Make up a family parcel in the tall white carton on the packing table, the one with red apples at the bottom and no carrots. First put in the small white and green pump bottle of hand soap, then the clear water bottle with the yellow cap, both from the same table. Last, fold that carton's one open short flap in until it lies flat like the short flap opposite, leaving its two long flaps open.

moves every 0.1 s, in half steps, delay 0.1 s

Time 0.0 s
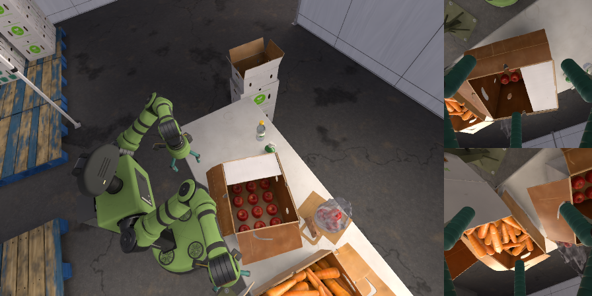C559 R482712252500600500463500593102e454681311 L438702355500600500463500593102e408674412

hold
R500504500 L500504500
R500516500e500516500 L500516500e500516500
R500534500e500534500 L500534500e500534500
R500554500e501552502 L500554500e501552502
R500564500e501558502 L501564502e502558503
R503564501e502560503 L501564502e502558503
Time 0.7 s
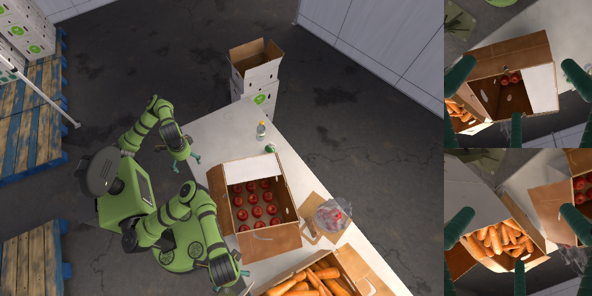C559 R482717252500600500463500593102e454685311 L438707355500600500463500593102e408678412

R500558500e501556502 L500558500e501554502
R500552500e500552500 L500550500e500552500
R498550501e500550500 L499550498e499552498
R500550500e499552498 L500550500e499552498
R500550500e499552498 L500552500e499552498
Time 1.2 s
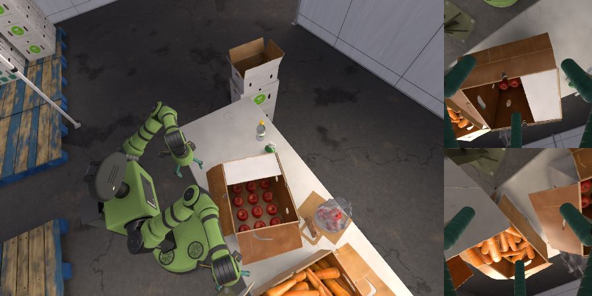C559 R482729252500600500463500593102e454697311 L438719355500600500462500593102e408690412

R500544500e498548497 L500544500e498550497
R500530500e498536497 L500530500e500536496
hold
hold
hold
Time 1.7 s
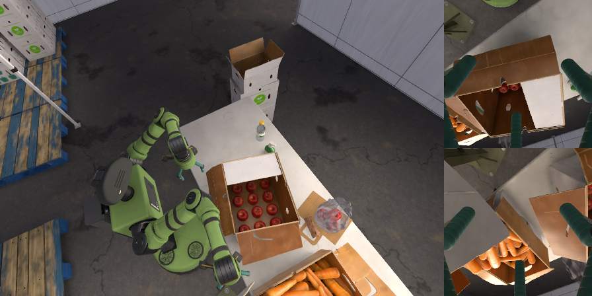C559 R482737252500600500463500593102e454706311 L438727355500600500462500593102e408699412

hold
hold
R503498501 L504502502
R514480501499500491500e488478500 L511500507491496501500e489500513
R527458502499500482500e473456498 L521498515481494500500e482500528
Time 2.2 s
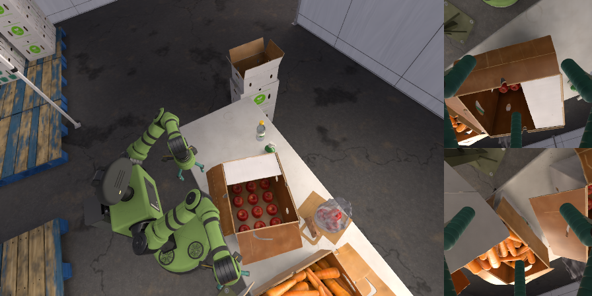C559 R482737252500600500463500593102e454706311 L438727355500600500463500593102e408699412

R545432505497500469500e456432496 L531498524469488500500e471504545
R556414511497500460500e455432495 L538500531462486499500e471514553
R566400512498500454500e459442494 L544502534456484501500e474528558
R568394512497500453500 L550502535454482502500
R572394510496500451500 L551502534454482502500
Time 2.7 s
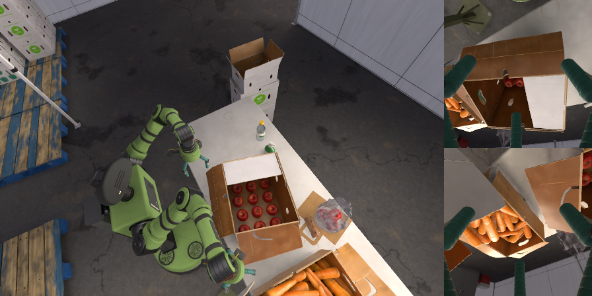C559 R491724253520598499463509593102e447695310 L444727360501598480456518588102e403701420

R572392508496500451500 L551502534453482500500
R571390509498500450500 L551502534455482499500
R569388510498500450500 L550502535455480499500
R569390510498500450500 L551502537455478499500
R569390510498500450500 L552502539457476498500
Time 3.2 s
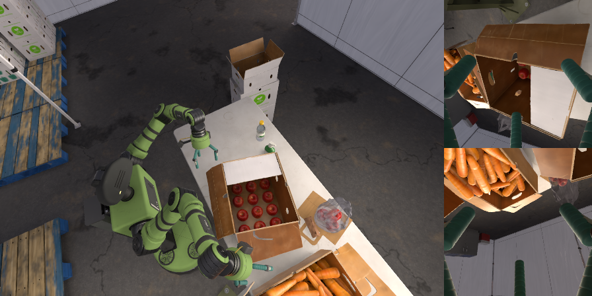C559 R506701256552585497469522592102e442688307 L455727367505586449445545571102e401712430

R565390510498500450500 L555504541457476498500
R560390510496500451500 L555506541458474497500
R550388509496500451500 L555506544459472494500
R542386512496500451500 L555506544461470493500
R533382513498500450500 L556506546463468492500
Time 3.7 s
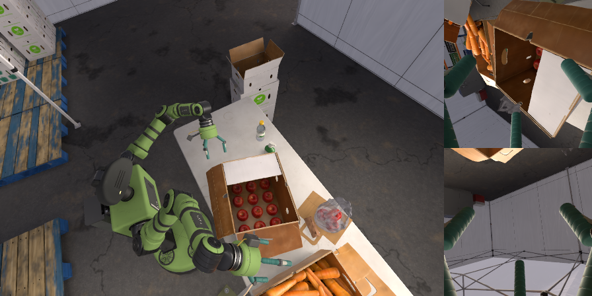C559 R519678258578562496479533592102e439684304 L466728376517567427436564543102e397723438

R525382515497500448500 L557508545464466494500
R517380516497500448500 L559508546465464493500
R509380515496500451500 L560510548466464495500
R499380517496500451500 L558510549468462494500
R490378518496500451500 L558510549468462494500
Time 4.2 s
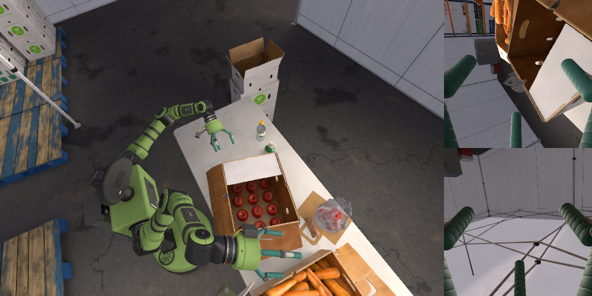C559 R524653261595531495492540591102e436682304 L478730385539545420433574509102e393733442

R479378520498500450500 L557510547468462494500
R472376519498500450500 L556508550468462494500
R465376519498500450500 L556508550468462494500
R460376519496500451500 L555510553471460494500
R458376519496500451500 L555512553473458493500
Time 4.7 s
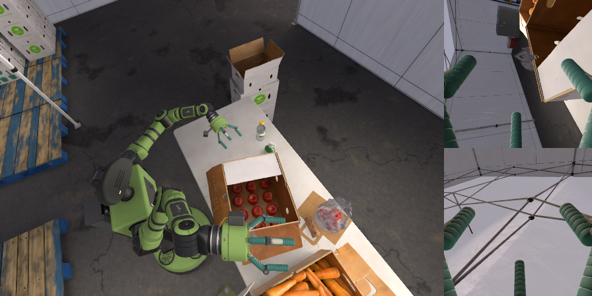C559 R520628265600496494507542591102e432680306 L490732396562524425439574474102e389741445

R458374519496500451500 L555512553473458493500
R458374519496500451500 L554512554474458492500
R457376517496500451500 L555512556477456493500
R458376519498500450500 L553514557480454494500
R458376519498500450500 L553514557480454494500
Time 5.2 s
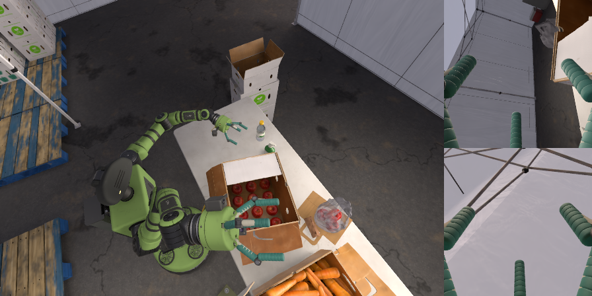C559 R512602269592462495521539589102e429677305 L501734407582508444455569444102e387747446

R458382519497500453500 L552514555481454493500
R460392515497500457500 L552514555482454494500
R468412512497500464500 L549514554485454495500e518406491
R476434510498500473500 L546512556488454496500e529402482
R486460504499500482500 L546514564489452497500e537418473
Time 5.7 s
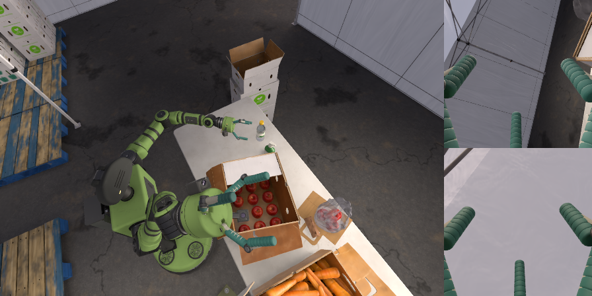C559 R503578273576435496533532589102e429674296 L512737418596498473479561424102e388739445

L547516565489450497500e544434464
R499494503 L545516566489450497500
L545516562492450498500
L544516557492452498500
L540516551492454498500
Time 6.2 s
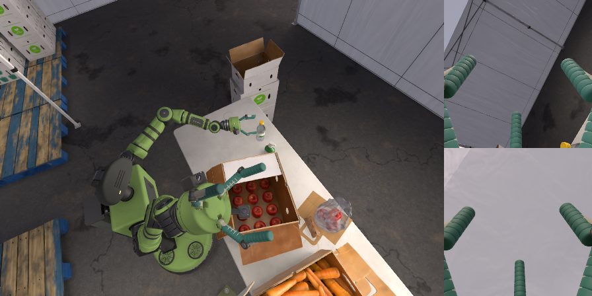C559 R501573273570429496535530589102e429673292 L521740431600495507509555417102e397727439

L534512540492462498500
L526510531493470500500
L516506518
hold
hold
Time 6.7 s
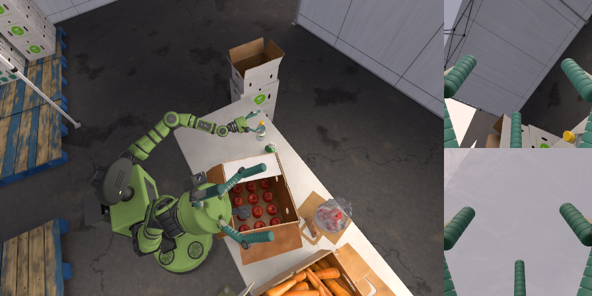C559 R501573273571429496535530589102e429673292 L528742440594494532531550419102e407727430

hold
hold
hold
R502502499
R500506500e502506499 L500506500
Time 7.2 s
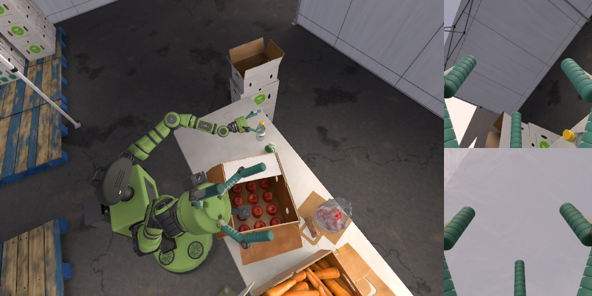C559 R501573273570429496535530589102e429674292 L528743440594495533531550419102e407727430

R500512500e502514499 L500512500e502512499
R499522503e501522497 L500522500e502520499
R501530502e499530498 L500530500e502528499
R501538502e500538500 L500538500e502538499
R500546500e500544500 L500546500e500546500
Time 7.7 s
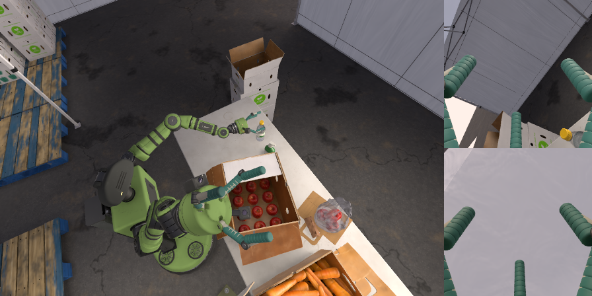C559 R501577273571429496535530589102e429677292 L528746440594495533531550419102e407730430

R500554500e500552504 L500554500e500554500
R500562500e500558512 L500560500e502560499
R500568500e502562522 L501568502e502564499
R500566500e501560518 L501566502e502562499
R500562500e503558512 L500562500e502560499
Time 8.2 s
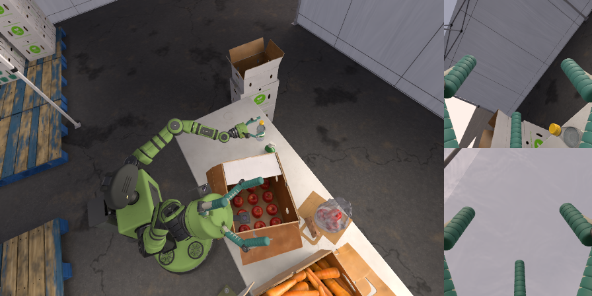C559 R501589273571429496535530589102e429687294 L528759440594495533531550419102e408741430

R500556500e500556504 L500556500e500556500
R499554498e501554502 L499552498e500556500
R499552498e500552496 L500550500e500554500
R500552500e500554496 L500552500e500554500
R500554500e499554498 L500554500e500554500
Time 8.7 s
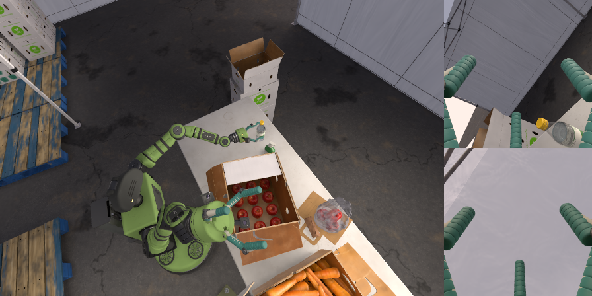C559 R501600273570429496535530589102e430699295 L528770440594495533531550419102e408753430

R502554499e501554497 L500554500e500554500
R500556500e501554502 L500554500e500554500
R500554500e501554497 L500552500e500554500
R500556500e500556500 L500556500e500556500
R500554500e499554498 L500554500e500554500
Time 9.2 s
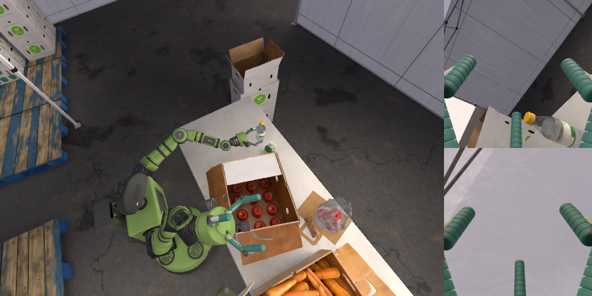C559 R501612273570429496535530589102e430711295 L528782440594495533531550419102e408764430

R500554500e499554498 L500554500e500554500
R500556500e498554501 L500556500e500554500
R500556500e499556498 L500554500e500556500
R500558500e500556500 L500558500e502558499
R500558500e501558502 L500558500e500558500
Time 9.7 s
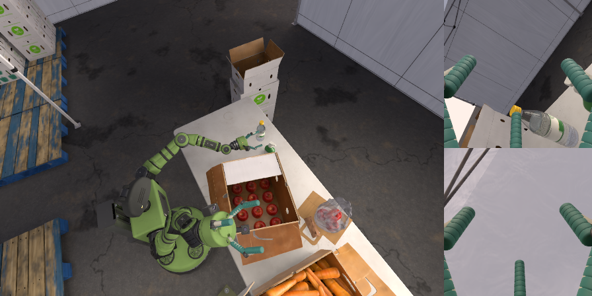C559 R501623273570429496535530589102e429722295 L528793440594495533531550419102e408776430

R499556498e500556500 L500558500e500556500
R500558500e502556503 L500558500e500558500
R500554500e501554497 L500554500e500556500
R500556500e501556502 L500556500e500556500
R501552502e500554496 L500552500e500554500
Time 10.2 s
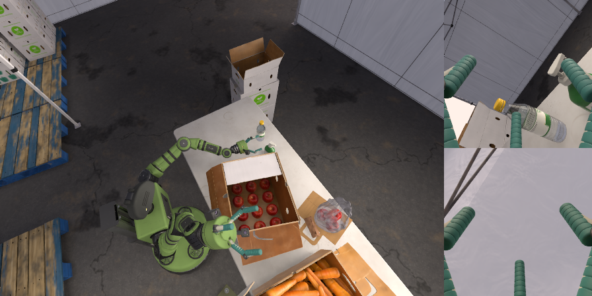C559 R501635273570429496535530589102e430734295 L528805440594495533531550419102e408788430

R500554500e500554500 L500554500e500554500
R500554500e500554500 L500554500e500554500
R499556498e501554502 L500554500e500554500
R500554500e499554498 L500554500e500554500
R501556502e500554500 L500556500e500554500
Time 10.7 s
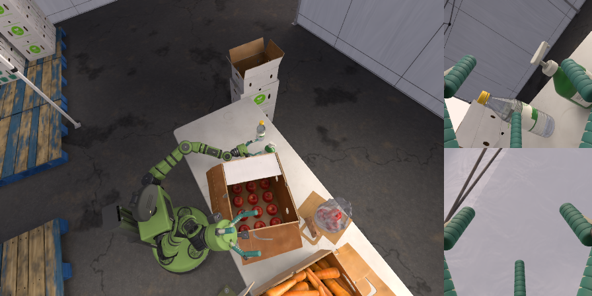C559 R501647273570429496535530589102e430745295 L528816440594495533531550419102e408799430

R500556500e500554500 L500556500e500556500
R500556500e500556500 L500556500e500556500
R500556500e502556499 L500556500e500556500
R500554500e500554496 L500554500e500554500
R500556500e502556499 L500556500e500556500
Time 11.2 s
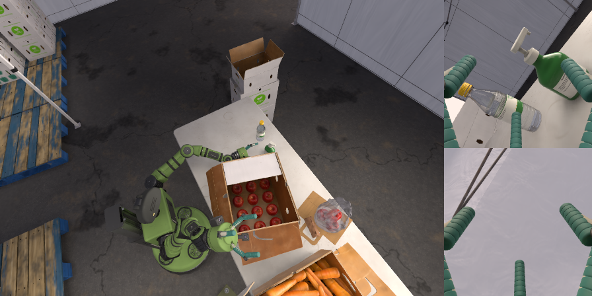C559 R501658273570429496535530589102e430757295 L528828440594495533531550419102e408811430

R500554500e500554496 L500554500e500556500
R500550500e499554491 L500552500e500554500
R500544500e498548478 L500544500e500548500
R500536500e498540478 L500534500e499540498
R499526498e498530485 L500526500e500530500
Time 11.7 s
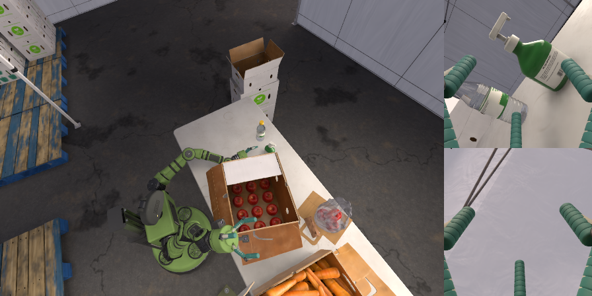C559 R501669273570429496535530589102e429768294 L528839440594495533531550419102e408822430

R499518498e500520496 L500518500
R500510500
hold
hold
hold
Le499508503
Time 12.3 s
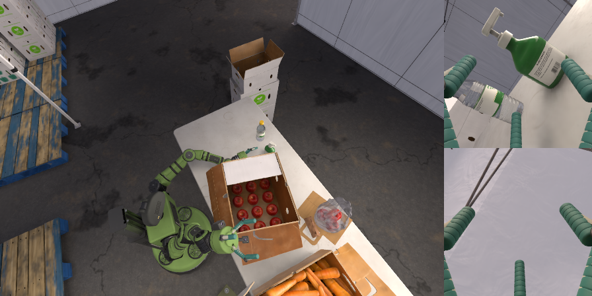C559 R501672273570429496535530589102e429773292 L528841440594495533531550419102e407826430

Le496524509
L500502500e492538514
Le493550516
Le492554514
Le494556513
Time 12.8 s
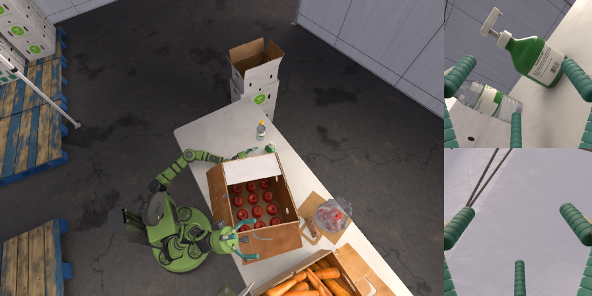C559 R501672273570429496535530589102e429773292 L528842440594495533531550419102e407831431

Le492554507
Le493554504
Le496556500
Le496554498
Le499552494
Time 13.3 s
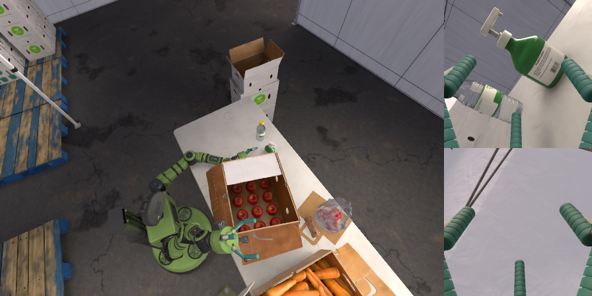C559 R501672273570429496535530589102e429773292 L528842440594495533531550419102e405842433

Le501552490
L508502505500502500464
L529510513503510501500e517522478
L548514522504518502500e530502468
L559524520504522502500
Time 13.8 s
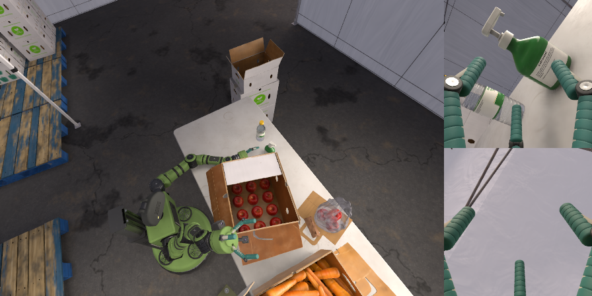C559 R500671273570429496535530589102e429772292 L530841442595494531529551419073e406850431

L502502503500500500500
L503502505
hold
hold
hold
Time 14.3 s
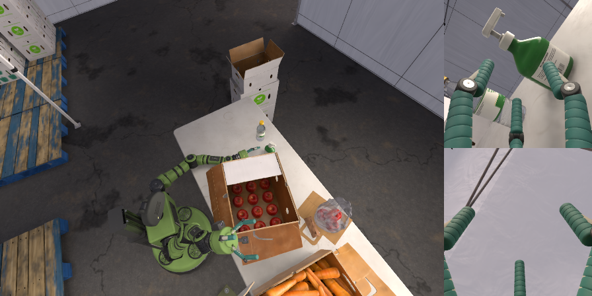C559 R501672273570429496535530589102e429773292 L530841442595494531530551419066e407850430

hold
Le498484504
Le501470506
Le496454509
Le500454507
Le499452505
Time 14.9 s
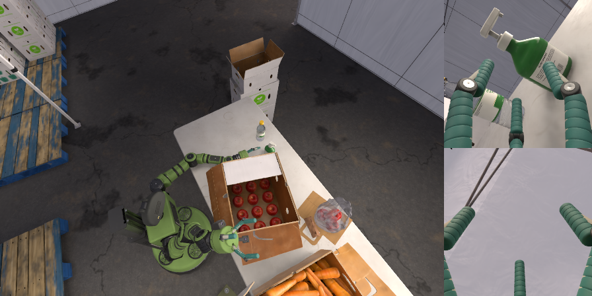C559 R501672273570429496535530589102e429772293 L531841442595494531529551419066e407846431

Le501454502
Le501454497
Le504452495
Le505452492
Le505460492
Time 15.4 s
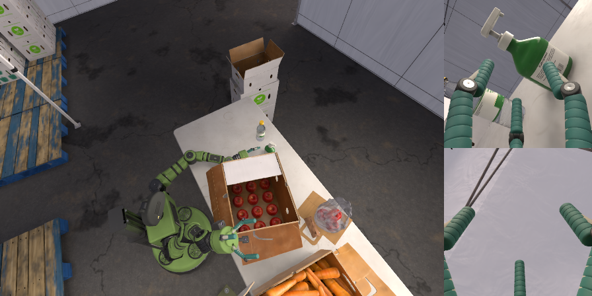C559 R501672273570429496535530589102e429772293 L530841442595494531529551419066e407837432

hold
hold
hold
R501500502
hold
hold
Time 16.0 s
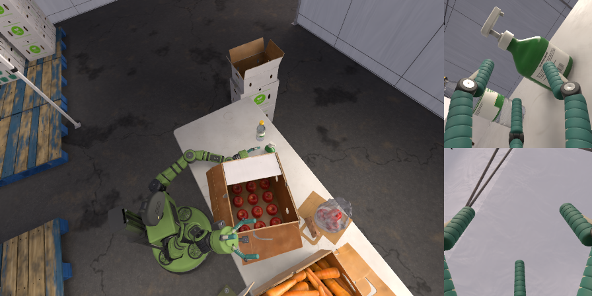C559 R501672273570429496535530589102e429772293 L530841442595495531529551419066e408832431

L520504502500500500512
L541508506
L556514508498498501500
L556516508
L544512506
